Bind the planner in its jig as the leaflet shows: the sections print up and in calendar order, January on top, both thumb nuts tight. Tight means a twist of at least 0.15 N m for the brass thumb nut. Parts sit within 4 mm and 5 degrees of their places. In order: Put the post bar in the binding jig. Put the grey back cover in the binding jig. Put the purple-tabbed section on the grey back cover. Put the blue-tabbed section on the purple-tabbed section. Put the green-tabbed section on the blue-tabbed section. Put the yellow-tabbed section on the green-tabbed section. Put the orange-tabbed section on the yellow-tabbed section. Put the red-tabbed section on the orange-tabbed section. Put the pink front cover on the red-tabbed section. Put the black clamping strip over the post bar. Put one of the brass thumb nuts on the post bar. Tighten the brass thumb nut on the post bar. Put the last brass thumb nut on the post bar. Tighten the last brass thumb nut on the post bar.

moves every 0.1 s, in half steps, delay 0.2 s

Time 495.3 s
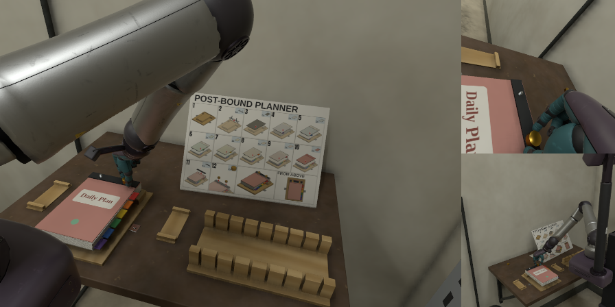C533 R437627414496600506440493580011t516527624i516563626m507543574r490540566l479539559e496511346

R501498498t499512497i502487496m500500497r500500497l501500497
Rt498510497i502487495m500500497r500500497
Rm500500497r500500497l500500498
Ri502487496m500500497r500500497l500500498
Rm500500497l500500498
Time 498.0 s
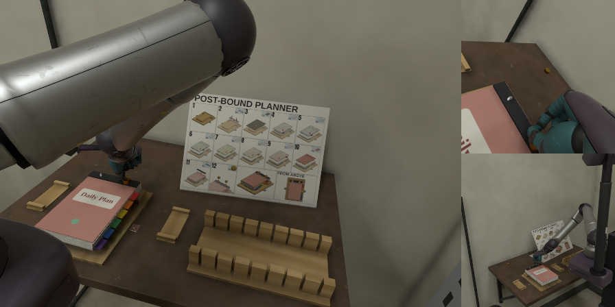C533 R435627414498600507476493597000t523552619i517556624m506543572r490541563l479539556e498516346

Rm500500497r500500497l500500498
Rt497521487m500500497l500500498
Rm500500497r500501497l500500498
Rt497519488i506471484
Rt495505496i503483492m500500501r500500501l500500501
Rt493482504i500504500m500500505r500499504l500499503
Rt492470505i499516501m500500504l500499507
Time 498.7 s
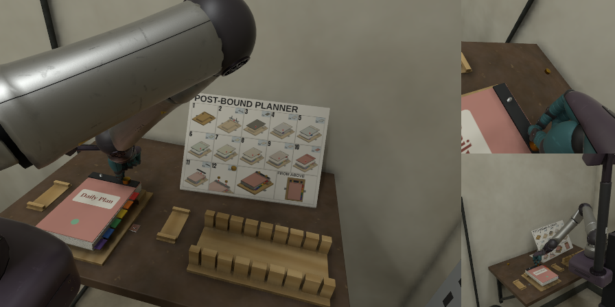C533 R435627414498600507476493597000t523552619i516556624m506544566r490541558l479540552e498516346

Rt493472505
Rt493473504i499514502m500500502r500500502l500501503
Rt497488501i500505501m500500502r500500502l500500501
Rt499497500i500501500m500500502r500500502
Rt500502500m500500502r500500502l501500501
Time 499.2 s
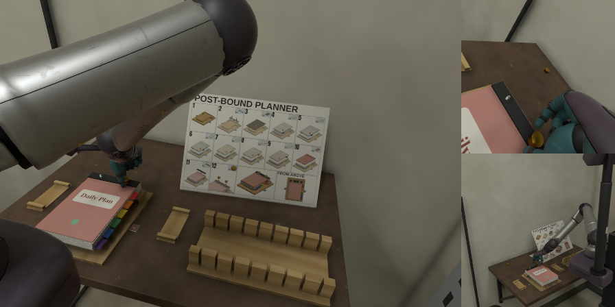C533 R436627413498600507476493597024t515519625i515573626m506544572r490540563l478539559e498516346

Rm500500502r500500502
Rr500500502
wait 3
R505500498500486500500t500501499i499499500
R509500500500472500500t500505499i500497500
R512498499500460500500t500502500i500498500
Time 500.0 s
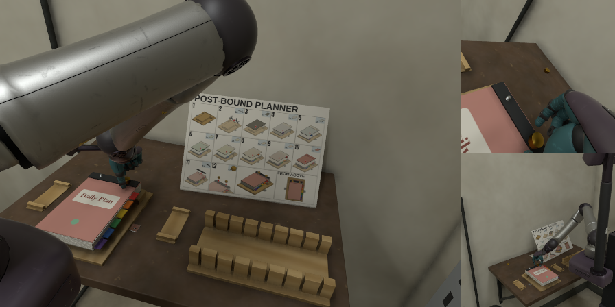C533 R436627413498600507473493596021t515521624i515572625m506544574r490540566l479539560e498516346

R509498500500454500500t501506499i501495499m500500499r500500499l500500499
R505496498500452500500t500499500i500501500m500500501r499500500l500499500
R503496499500452500500t500506499i500494499m500500499r500500499l500500499
R502498496500466500500t500498501i500502501m500500501r500500501l500500501
R501498498500480500500t500504499i500496499m500500499r500501500l500501499
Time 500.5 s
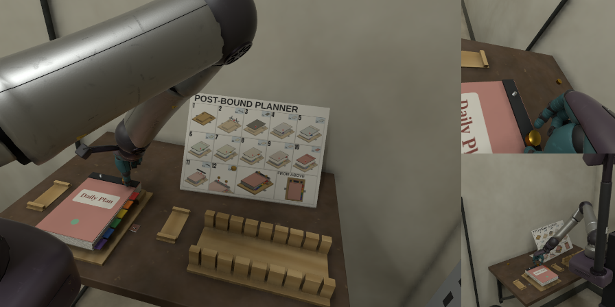C533 R437627414496600506448493585016t515525624i516570625m506543574r490540566l479539559e497512345

Rt500497501i500502501m500500501r500500501l500500501
R499498497i499501500
R499498497
hold
hold
hold
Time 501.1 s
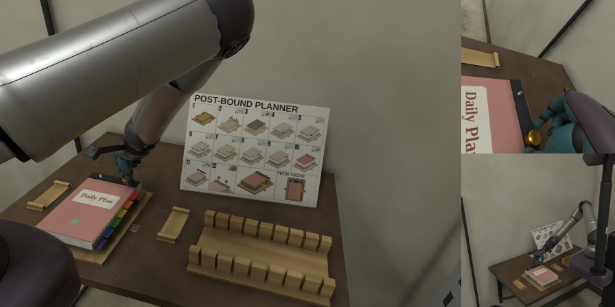C533 R437626413496600505441493580017t515524625i515570625m506543574r490540566l478539560e496511346

R498498499
hold
hold
R498498499
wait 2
R501502498
R501504498502498501500t500506500i500496500
hold
Rt500506499i500496500
Rt500506499i500496500
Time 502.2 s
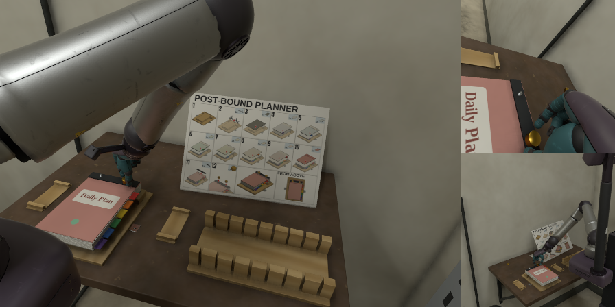C533 R437627414496600506440493580013t515527625i515568625m506543574r490540566l478539560e497511346

Rt500505500i500496500
Rt500499500i500496500
Ri501495500
Rt500505499i500496499m500500499r500500499l501500499
Rt501511497i501492497m500500497r500500497l501500497
R501500498t501516496i501489496
Rm500500497r500500497l501500497
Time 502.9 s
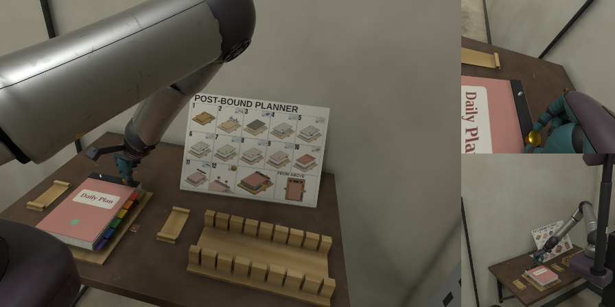C533 R437627414495600506440493580009t515529625i515563626m506543574r490540566l479539560e497512346

Ri502489497m500500497r500500497l501500497
Rt501513496m500500497r500500497
Rm500500497r500500497l500500498
Rm500500497r500500497l500500498
hold
Rm500500497r500501497l500501498
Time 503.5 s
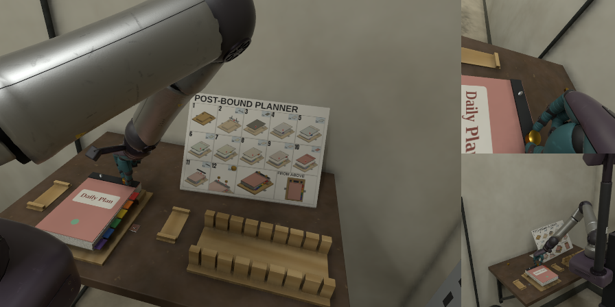C533 R437627414495600506440493580007t515531624i516563625m507544567r490540559l479539554e497512346

Rt501517495i502485495m500500497
Rt503528489i504474489m500501498r500502499l500501499
Rt504536483i506467483m500501498l500501499
Ri505467483r499502499
R498500499500502500500t505536483i504466482l500501499
R498500499500516500500l500501499
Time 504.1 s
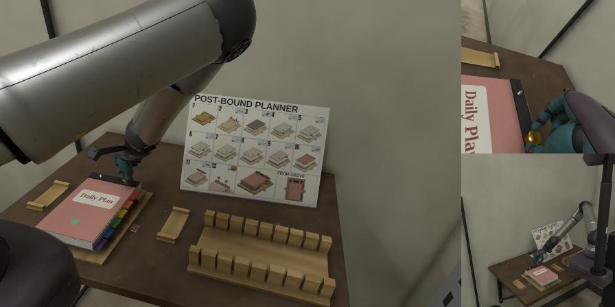C533 R437627414495600506440493580006t515532624i517562625m507545564r490542557l478541552e497512346

R501500498500530500500m500500499r500501499
R501500498500542500500
R501500498501548498500e510520498
R501500498501550498500
R501500498501548498500
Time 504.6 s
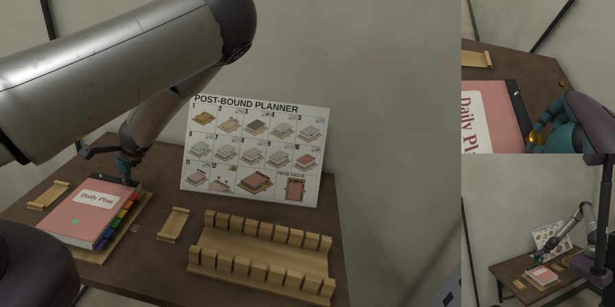C533 R437627414497600506456493589006t515532624i516562625m507545563r490543556l478542551e497513345

R501500498500534500500
hold
Rt509537482i506467483
hold
hold
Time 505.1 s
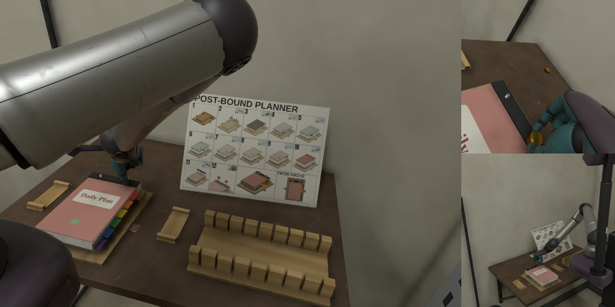C533 R436627413498600507475493597005t513532624i516561625m507545563r490543556l478542551e498516346

hold
R504498500501514498500
R506498501501526498500e503518503
R506500501500526500500
Rt509536483
hold
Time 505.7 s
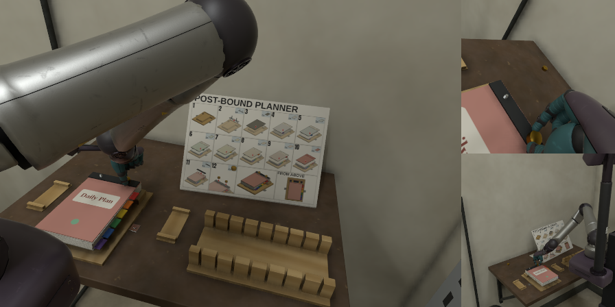C533 R437627413499600507483493598005t513532624i517562625m507545563r490543556l478542551e498518346

hold
hold
Rt497529485i505467483
R511500494501500498500t496517491i505473485
R502498496500500500500
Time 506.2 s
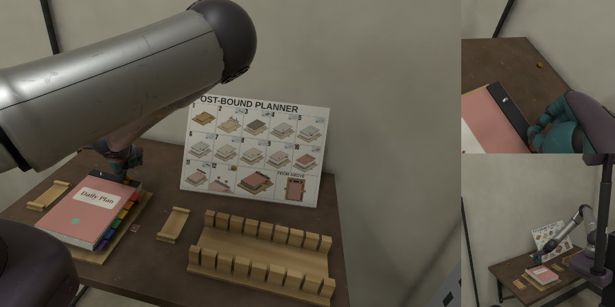C533 R436627414499600507488493599000t524551618i517554623m507545562r490543556l478542551e498519347

Rt496518490i505472484
Ri506471484
Rt496518489
Rt496519489
R509498495i506471483
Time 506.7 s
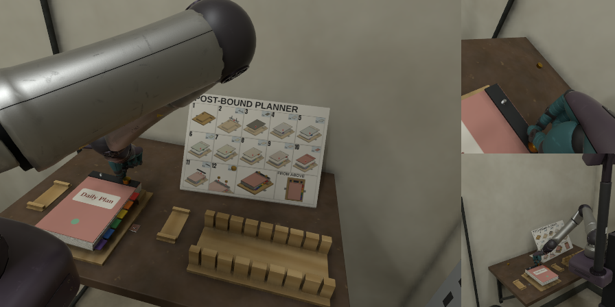C533 R435627414498600507488493599000t524551619i517554623m507545562r490543556l478542551e498519347

Rt496515492i505474486m500500501l500500501
Rt493498500i502491495m500499505r500498503l501498502
Rt491477505i499511501m499499509r500499505l500499504
Rt491471506i498518502m500499506r500498506l501498505
Rt491472505i498517502m500500503
Rt489471504m500500502r500500502l500500502
Rt490478501r500500502l500500502
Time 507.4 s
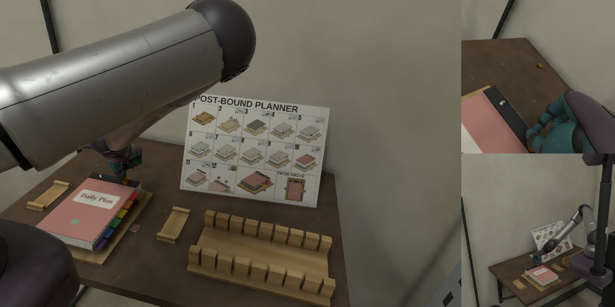C533 R435626414498600507488493599000t523540621i516566625m506543570r490541561l478540555e498518347

Rt497494500m500500504r500500502
Rt501503500m500500502r500500502
Ri500499500m500500502r500500502l500500502
Rt502505500
Rl501500501
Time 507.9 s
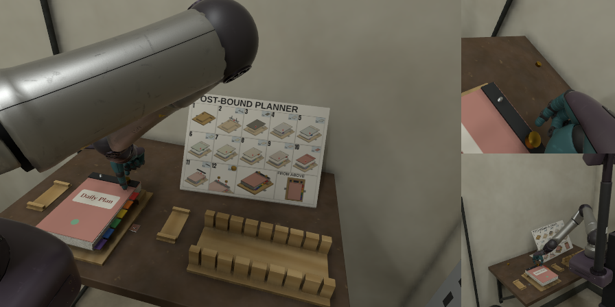C533 R437627414499600507488493599025t514518624i515573626m507543573r490541564l478539558e498518347

Rr500499501
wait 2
R503500497501486498500t500501500
R507500494501472498500t501500500i500499500
R509498495501460498500t501504500i501494499r500500499
R506498496500454500500t500502500i500498500r500501500
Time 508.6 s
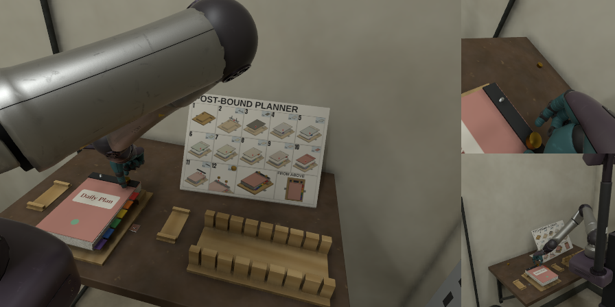C533 R437627414499600507480493598021t515521624i515572626m506543574r490540566l479539559e498517346

R503498497500452500500t500505499i500495499r500500499
R501498498500452500500t499499500i499501500r500500501
R501498498500452500500t500503500i500496500r500500499
R501496498500454500500t500498501i500502501r500500501
R502496496500466500500t500500501
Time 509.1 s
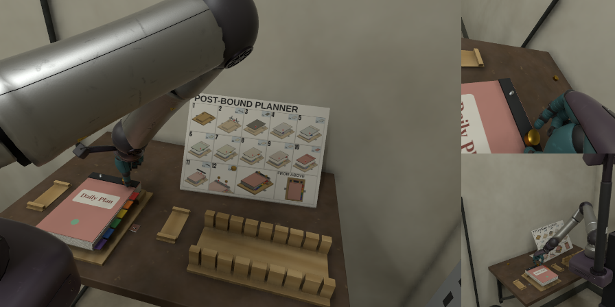C533 R437627414497600506450493586016t515525624i515568625m506543574r490540566l479539559e497512345

Rt500499500i500502500
hold
hold
hold
hold
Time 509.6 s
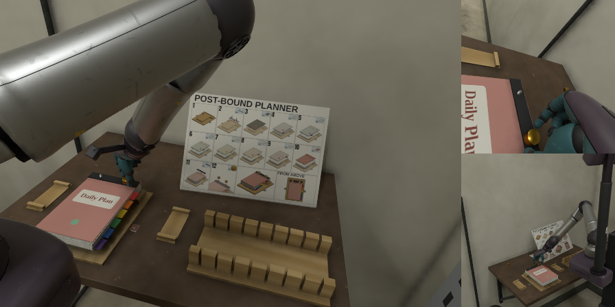C533 R438627414496600506440493580017t515524624i515570625m506543574r490540567l479539559e496511346

R498502499
R497504501501500503500t500505500i500495500
hold
Ri500495500
Rt500504500i500495500
Rt500504500i500495500
Rt500504500i500495500
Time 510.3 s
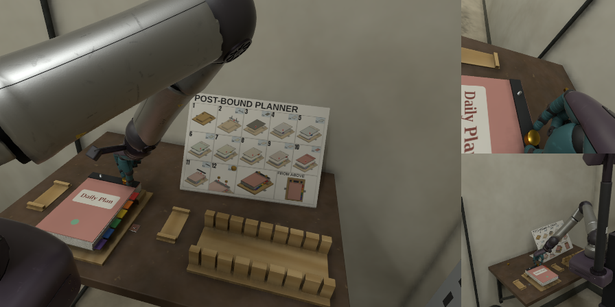C533 R437627414495600506440492580011t515528624i515565626m506543574r490540567l479539559e497512346

Rt500501499i500498499r500500499
Rt500506499i501493498m500500499
Rt501511497i502489496m500500497r500500497l500500497
Rt501514497i502487496r500500497
Rt501513496m500500497r500500497
Ri502487496m500500497r500500497l501500498
Rm500500497r500500497l501501498
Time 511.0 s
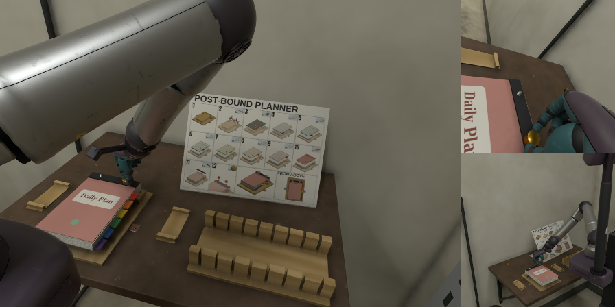C533 R437627414495600506440492580008t515530624i515562625m507543571r490540563l479540557e497512346

Rt501516495i503483494m500500497r500500497l501501498
Rt503527490i505473488m500500497r500500497l500500498
Rt504535484i507465482m500500497l500500498
Rt504536484m500500497r500501498l500500498
R499500497500502500500m500500497r500501498
R499500497500516500500m500501498l500501499
R499500497500530500500i507465481m500501498r499501498l500501499
R499500497500542500500
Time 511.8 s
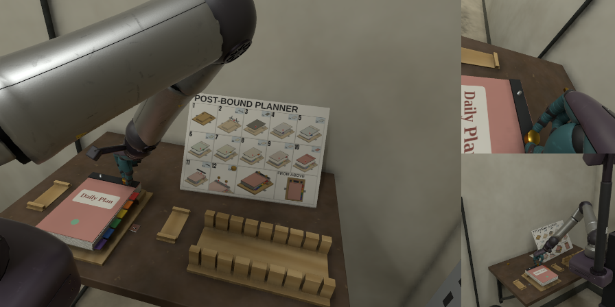C533 R437627414495600506443493582006t515531624i515561625m507544564r491541558l479541552e497512346

R499500497500546500500e513524495
R499500497500548500500
R501500498500548500500t508535483r500502499l500501499
R501498498501536498500
hold
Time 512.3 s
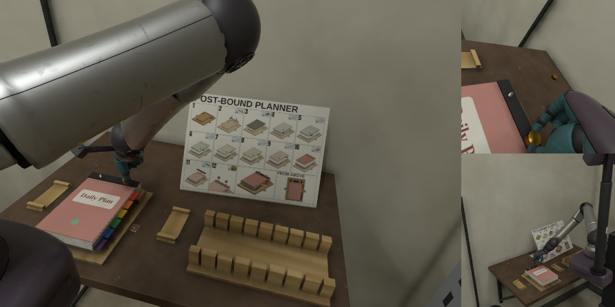C533 R437627414497600507468493594006t510531624i517561625m507545563r490542556l478542551e499516345

hold
Rt513535484i506466482
hold
hold
R503500499500514500500
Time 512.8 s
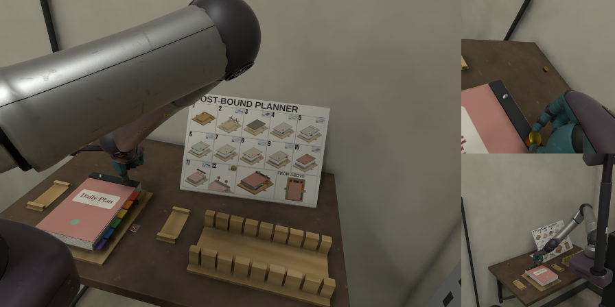C533 R437627414498600507476493597006t510531623i516561625m507545563r490543556l478542551e499517345

R504500500500524500500e503518503
R503500499500524500500t514536483
R503500499500516500500
hold
hold
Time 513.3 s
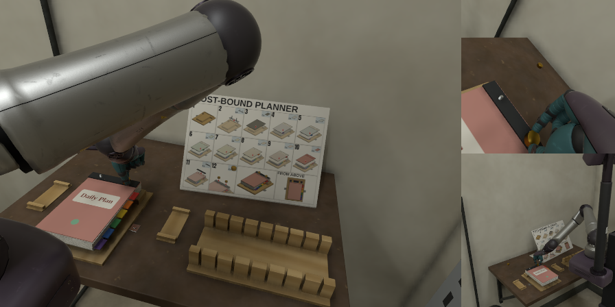C533 R439627414499600507488493599005t515532624i516559625m507545563r490543556l478542551e499519345

Rt507534483i507470483
Rt504527487i506474485
R476498494t503524488i505476486
R496498498500500500500t500495504i499505504m499499512r500497510l501497509 B500500500
Rt501496504
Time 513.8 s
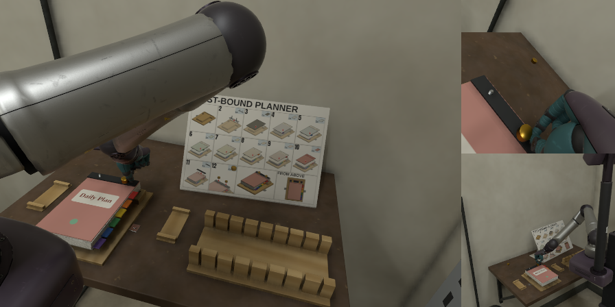C533 R440627415500600507489493599000t513545620i517551623m507545563r490543556l478542551e500519345

Rt503495505i500502503r500498509
Rt502500502i500497500
Rt503510496i502487494m500500499r500501500l500500499
R501498498500500500500t505523488i505474486m500500497r500500497l500500497
Rt507535480i508464478
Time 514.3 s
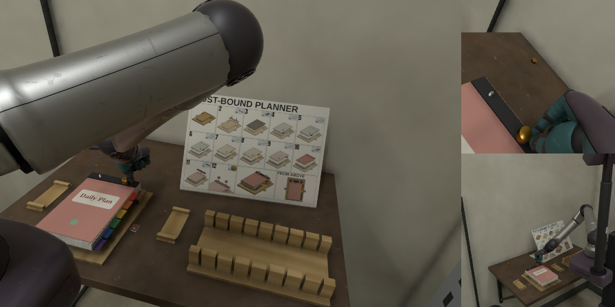C533 R440627415500600507490493599000t513542624i516553626m506544574r490540566l479539559e500519345

R499498497m500500497r500500497l501500497
Rt509529484m501500497r500500497l501501498
Rt510522488i504482488l501501498
Rt510520489i503487491m500500497r500500497l500500498
Rl500500498
